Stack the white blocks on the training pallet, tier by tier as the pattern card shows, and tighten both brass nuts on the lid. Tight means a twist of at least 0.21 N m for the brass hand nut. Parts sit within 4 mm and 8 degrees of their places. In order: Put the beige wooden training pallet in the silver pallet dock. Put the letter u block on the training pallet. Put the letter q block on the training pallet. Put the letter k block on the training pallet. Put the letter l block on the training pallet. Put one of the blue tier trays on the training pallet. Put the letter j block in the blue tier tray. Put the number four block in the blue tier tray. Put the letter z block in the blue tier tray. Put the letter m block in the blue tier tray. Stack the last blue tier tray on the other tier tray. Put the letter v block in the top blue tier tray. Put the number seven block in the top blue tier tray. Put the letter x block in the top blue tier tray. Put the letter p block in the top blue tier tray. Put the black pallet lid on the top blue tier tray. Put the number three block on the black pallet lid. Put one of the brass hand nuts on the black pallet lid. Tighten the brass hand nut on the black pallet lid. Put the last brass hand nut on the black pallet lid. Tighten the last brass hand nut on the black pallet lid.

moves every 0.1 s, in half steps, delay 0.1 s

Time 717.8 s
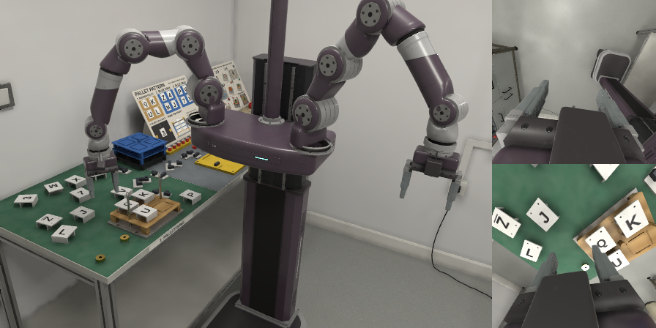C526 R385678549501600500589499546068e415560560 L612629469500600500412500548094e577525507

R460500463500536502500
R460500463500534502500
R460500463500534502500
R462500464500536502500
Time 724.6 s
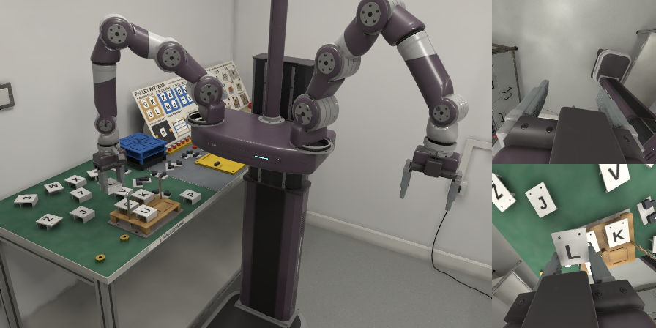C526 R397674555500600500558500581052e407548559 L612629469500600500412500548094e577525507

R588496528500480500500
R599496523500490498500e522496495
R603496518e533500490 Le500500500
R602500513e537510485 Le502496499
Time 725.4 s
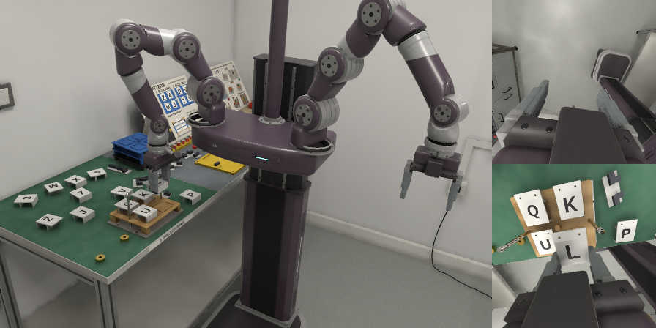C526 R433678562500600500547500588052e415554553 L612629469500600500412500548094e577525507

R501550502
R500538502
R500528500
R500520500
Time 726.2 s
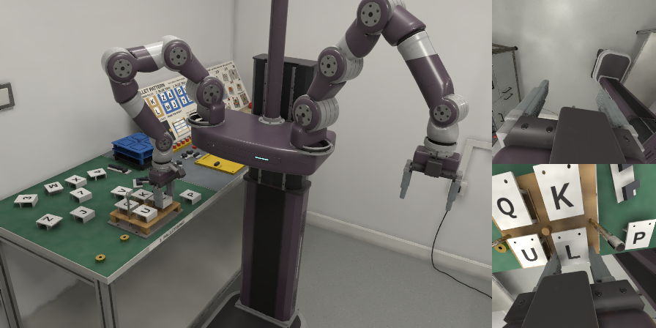C526 R434692562501600500547500588052e409571550 L612629469500600500412500548094e577525507

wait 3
R500500502
R500502502
hold
R500502502500498500500
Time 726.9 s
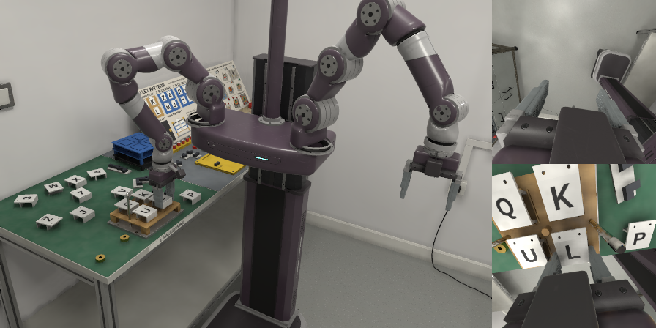C526 R434692563501600500547500588052e409571550 L612629469500600500412500548094e577525507

R500504502
R500506502
R500504500
R500502500
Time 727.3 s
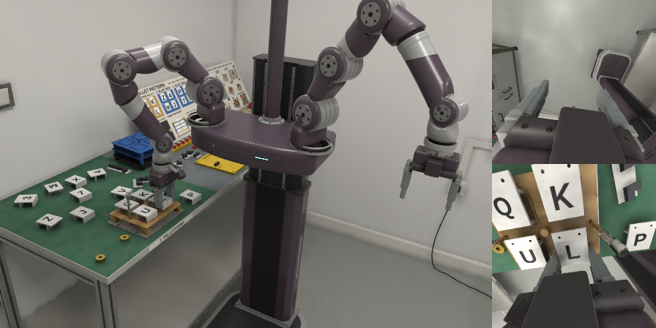C526 R434693563501600500547500588052e408572550 L612629469500600500412500548094e577525507

R500502502
R500502502
R500502502
R500502500
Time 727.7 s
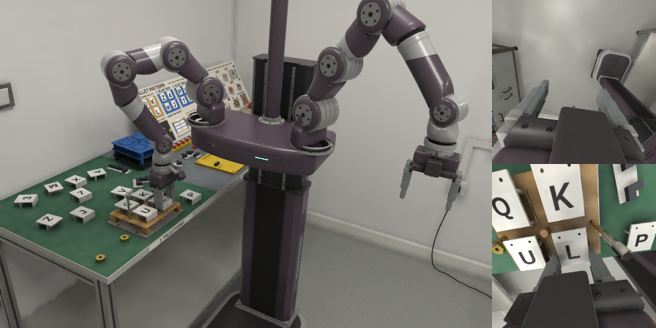C526 R434694563501600500547500588052e408573550 L612629469500600500412500548094e577525507

R500502500
R500502502
R500502502
R500500502
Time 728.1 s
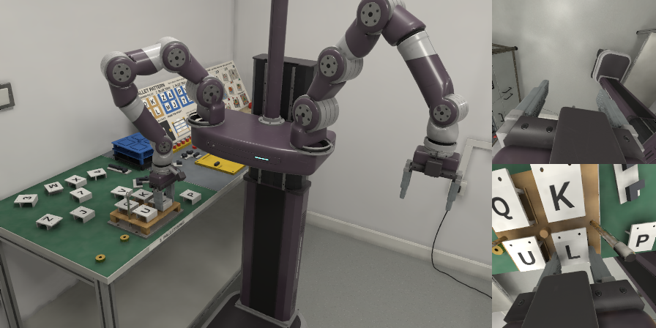C526 R434694563500600500547500588052e408574550 L612629469500600500412500548094e577525507

hold
hold
hold
hold
hold
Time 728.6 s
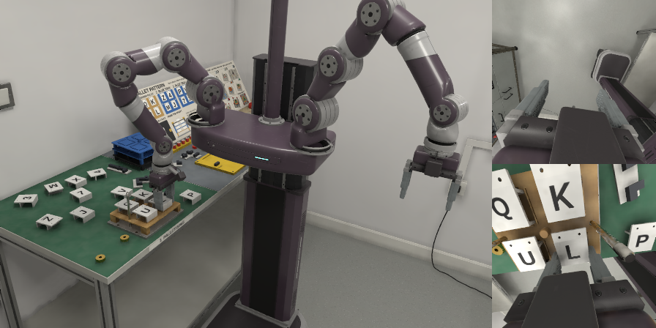C526 R434694563500600500547500588052e408574550 L612629469500600500412500548094e577525507

R500500500500500500514
R500500500498500500510
hold
hold
hold
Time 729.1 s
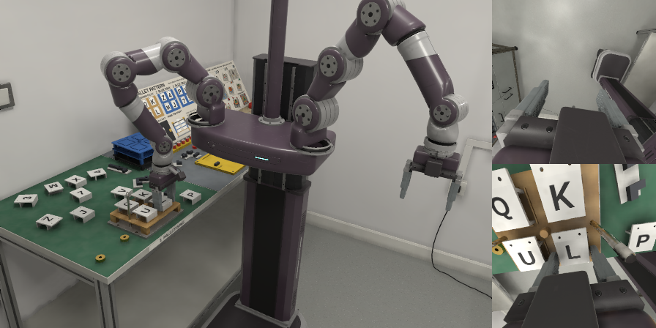C526 R434695562501600500547500588062e408574550 L612629469500600500412500548094e577525507

R500494502
R500488502
R501478502
R500466500
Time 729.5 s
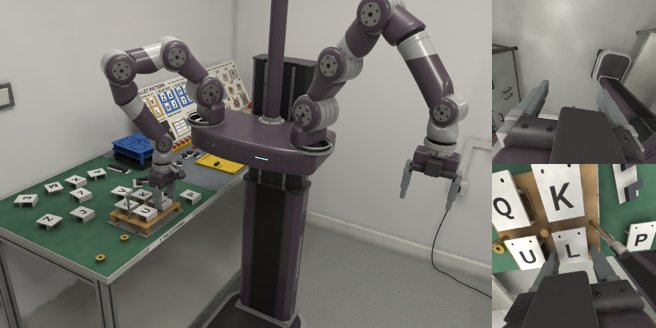C526 R434693563501600500547500588062e408572551 L612629469500600500412500548094e577525507

R500454500
R500444502
R500444502
R500452502
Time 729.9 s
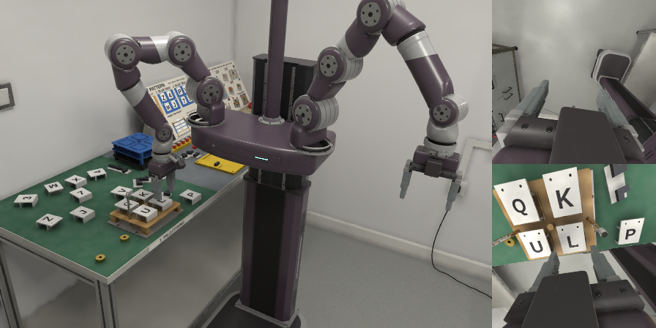C526 R434682563500600499547500588062e412562552 L612629469500600500412500548094e577525507

R500466502
R498478500
R498490500
R498496501
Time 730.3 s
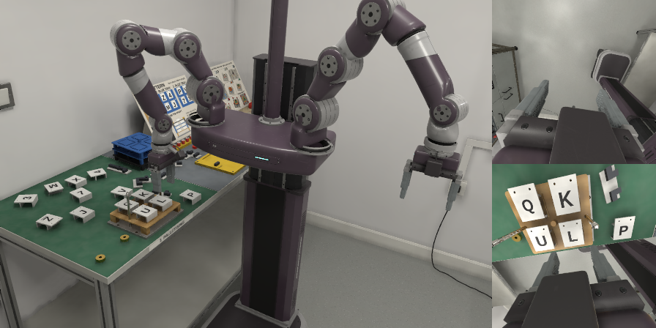C526 R434676563500600499547500588062e416552554 L612629469500600500412500548094e577525507

hold
hold
R500492500500500500474e514488501
R498482500
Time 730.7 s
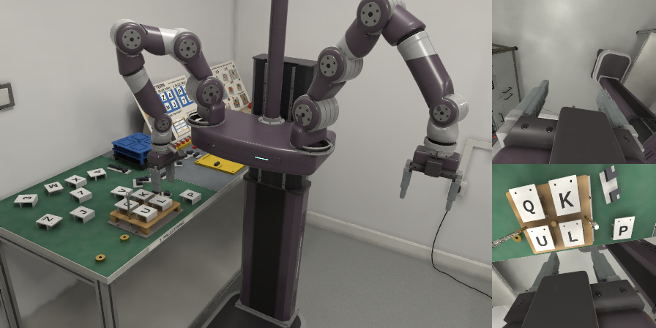C526 R434676563501600500547500588062e416551555 L612629469500600500412500548094e577525507

R493466502e537454524 Le500500502
R483454510
R463458534e530448567 Le500498500
R443468556
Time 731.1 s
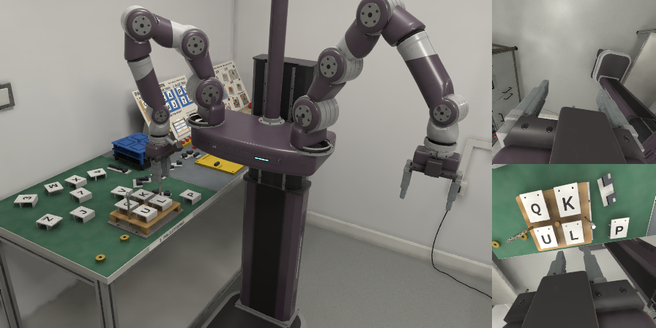C526 R432668564500600499547500588036e423543560 L612629469500600500412500548094e577525507

R430482571
R427494576502500500500
R429500579502498500500e474502570 Le500498500
R432498580502494500500
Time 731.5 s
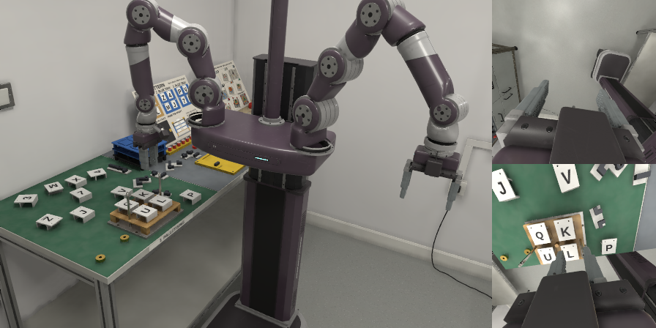C526 R418665579500600499546501589036e422538578 L612629470500600500412500548094e577525507

R442498576502486500500e470500563 Le500500500
R449496572502478500500e471498559 Le500502500
R460496562502476500500
R471496550502476500500e493498537 Le500502500
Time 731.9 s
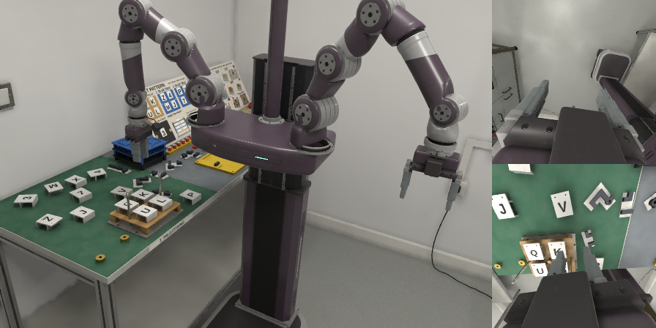C526 R408665595501600499535500594036e414539592 L612629470500600500412500548094e577525507

R477494542501476502500
R477496542500474502500
R475496549500470500500
R475496558498466500500
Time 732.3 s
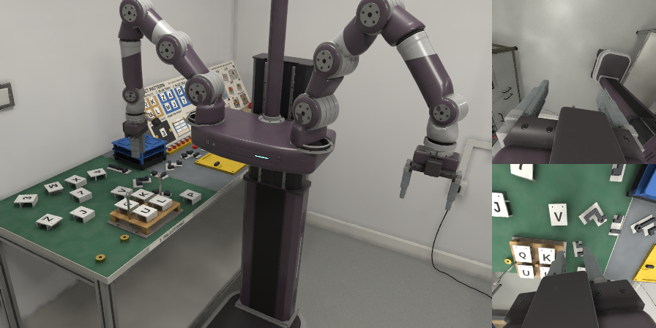C526 R404666604500600500517500599036e413539599 L612629470500600500412500548094e577525507

R477496560498464501500
R483500560500464502500
R487502561502464500500
R487502559502464500500
